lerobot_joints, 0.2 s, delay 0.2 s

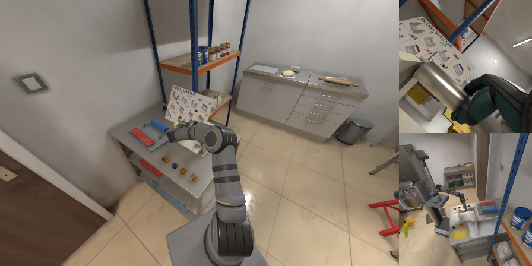R joints 26 50 40 88 65 -74 -54, 635 -137 162, 33 -46 -82, 39 -73 56, 37, tips 13 13 104, 18 62 105, 4 62 106. Torso joints 583. Base. Head -26 42. Camera 17 121 722, 67 -33 -67, -44 -90 0
{"j1.pos": 26.4, "j2.pos": 50.4, "j3.pos": 40.3, "j4.pos": 87.9, "j5.pos": 65.0, "j6.pos": -74.3, "j7.pos": -54.4, "grip.pos": 46, "thumb_x.pos": 13.0, "thumb_y.pos": 12.6, "thumb_z.pos": 104.5, "index_x.pos": 18.2, "index_y.pos": 61.8, "index_z.pos": 105.2, "middle_x.pos": 4.0, "middle_y.pos": 62.3, "middle_z.pos": 105.8, "t1.pos": 582.5, "forward.pos": 0.0, "left.pos": 0.0, "turn_left.pos": 0.0, "pan.pos": -26.1, "tilt.pos": 42.0}

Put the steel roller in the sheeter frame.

{"j1.pos": 26.0, "j2.pos": 52.2, "j3.pos": 39.6, "j4.pos": 87.8, "j5.pos": 64.3, "j6.pos": -74.0, "j7.pos": -52.8, "grip.pos": 27, "thumb_x.pos": 17.2, "thumb_y.pos": 49.4, "thumb_z.pos": 91.3, "index_x.pos": 17.1, "index_y.pos": 41.7, "index_z.pos": 99.1, "middle_x.pos": 4.1, "middle_y.pos": 52.1, "middle_z.pos": 102.9, "t1.pos": 582.8, "forward.pos": 0.1, "left.pos": 0.0, "turn_left.pos": 0.0, "pan.pos": -26.1, "tilt.pos": 42.0}
